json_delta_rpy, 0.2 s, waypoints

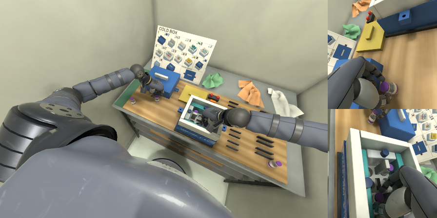R 430 -59 98, -8 -12 -99, 61 78 -14, 13, tips 15 25 125, 15 62 126, 7 45 63, -10 43 56, -22 41 51. L 488 275 73, -6 8 -99, -61 78 10, 15, tips 15 -26 124, 15 -68 125, 7 -43 74, -10 -40 66, -21 -39 60. Base. Camera 110 30 683, 44 23 -87, 45 -89 0

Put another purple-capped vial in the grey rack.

{"right": {"position": {"x": -0.1, "y": -0.1, "z": 0.4}, "grip": 0.19, "thumb": {"thumb_x": 0.0, "thumb_y": -2.0, "thumb_z": 0.0}, "index": {"index_x": -1.0, "index_y": 6.0, "index_z": -1.0}, "middle": {"middle_x": 0.0, "middle_y": -3.0, "middle_z": 4.0}, "ring": {"ring_x": 0.0, "ring_y": 0.0, "ring_z": 4.0}, "little": {"little_x": 1.0, "little_y": -3.0, "little_z": 3.0}}, "left": {"position": {"x": 0.0, "y": 0.2, "z": 0.2}, "grip": 0.10, "thumb": {"thumb_x": 0.0, "thumb_y": -4.0, "thumb_z": 0.0}, "index": {"index_x": 0.0, "index_y": 5.0, "index_z": 0.0}, "middle": {"middle_x": 0.0, "middle_y": 0.0, "middle_z": 0.1}, "ring": {"ring_x": 0.0, "ring_y": -0.3, "ring_z": -0.7}, "little": {"little_x": -0.6, "little_y": -0.3, "little_z": -0.8}}, "base": {"forward": 0.1, "left": 0.0, "turn_left": 0.0}}
